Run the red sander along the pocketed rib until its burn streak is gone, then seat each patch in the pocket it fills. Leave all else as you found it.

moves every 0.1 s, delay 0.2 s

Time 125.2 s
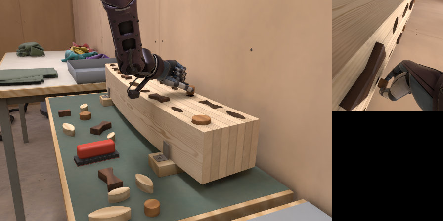C518 R516548453589545500500500600009t513523604i513553605m505537553r491535547l482535543e469475391

R499503502
R498505502
R498505501
R499505501
R499504500
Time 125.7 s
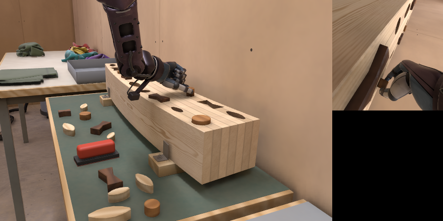C518 R516550454589545500500500600009t513523604i513553605m505537553r491535547l482535543e469476392

hold
hold
R499500501
hold
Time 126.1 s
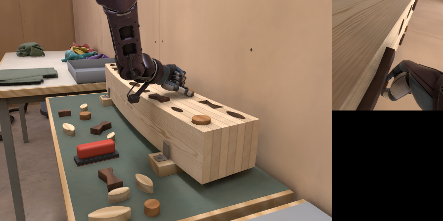C518 R516552454589545500500500600009t512523604i513553605m505537553r491535547l482535543e469477392

Rt502509498i501492498r500501500
Rt500503499i500497499r500501500
Rt500499500i500501500r500499500
Rt500497500i500503500r500499500
Rt500495500i500505500
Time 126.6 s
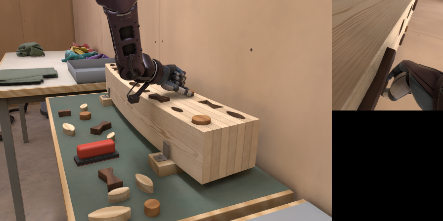C518 R516552454589545500500500600010t513522604i513554605m505537553r491536547l482535543e469477392

Rt500489500i500512500m500500502r500499503l500499503
Rt500492500i500510500m500499506
Rt500495500m500499507r500499506l501498505
Rm500499506l500500503
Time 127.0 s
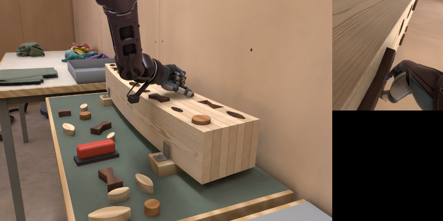C518 R516552454589545500500500600024t512514604i513564605m505537555r491534549l482534545e469477392

Rm500500504
Rr500500502l500500501
R499497501r500500502l500500501
R500494501
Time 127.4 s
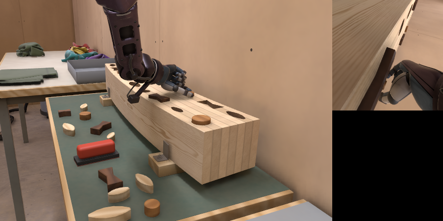C518 R516552454589545500500500600026t512513604i513566605m505536562r491534553l481534548e469477392

R500491500l500500501
R500490499500500501500
R503491498499498507500
R507492496498495513500
